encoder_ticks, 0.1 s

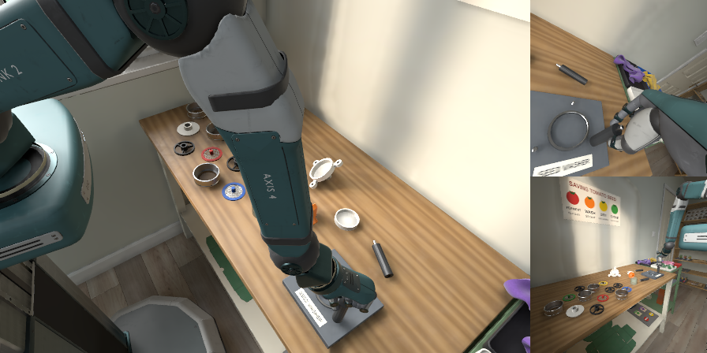R joints 34 59 110 -25 0, 507 -286 102, 0 0 -100, 83 -56 0, 6, tips 9 31 125, 22 60 126, 7 44 70. Torso joints 823. Camera 259 -436 718, 30 62 -72, 90 -43 0
2438,2718,3294,1759,2046,6,9,31,125,22,60,126,7,44,70,823

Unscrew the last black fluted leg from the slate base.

2438,2719,3293,1759,2046,0,9,43,123,23,48,123,7,44,70,823
